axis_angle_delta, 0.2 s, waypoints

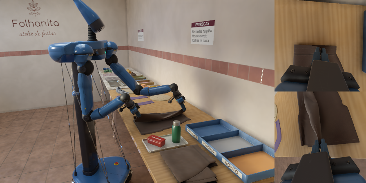R 404 -41 116, 27 56 -79, 52 -77 -37, 9. L 730 261 80, 40 17 -90, 40 -91 0, 8. Base. Camera 841 -1404 720, -30 91 -28, 95 30 -4

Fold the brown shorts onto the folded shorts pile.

right position: -1.0 1.2 0.0; rotation: -0.03 0.25 -0.97 0.3; gripper: 0.6
left position: -0.8 1.0 -0.1; rotation: 0.07 0.07 -0.99 0.3; gripper: 0.7
base: 0.9 -1.1 0.2
